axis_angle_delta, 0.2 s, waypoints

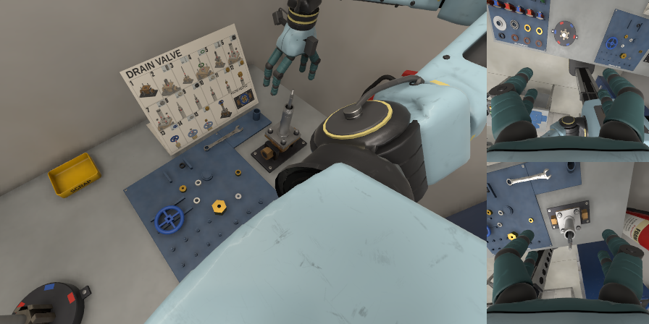R 301 -514 293, 0 0 -100, -38 -93 0, 98, tips 19 -57 132, 19 58 132, -19 58 132, -19 -58 132. L 394 239 580, 0 0 -100, 0 -100 0, 100, tips 19 58 131, 19 -58 131, -19 -58 131, -19 58 131. Base. Head -52 58. Camera 95 -56 668, 33 -42 -85, -79 -61 0

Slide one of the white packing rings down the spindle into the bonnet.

right position: 0.4 3.6 1.2; rotation: -0.07 0.37 0.93 0.3; gripper: 8.4; thumb: 0.0 0.9 -0.1; index: 0.0 -1.0 -0.1; middle: 0.0 -1.1 -0.1; ring: 0.0 1.0 -0.1
left position: 0.0 0.1 0.0; rotation: -0.88 -0.36 -0.32 0.1; gripper: 10.0; thumb: 0.0 0.0 0.0; index: 0.0 0.0 0.0; middle: 0.0 0.0 0.0; ring: 0.0 0.0 0.0
base: 0.0 0.0 0.0
head: 0.6 -0.2
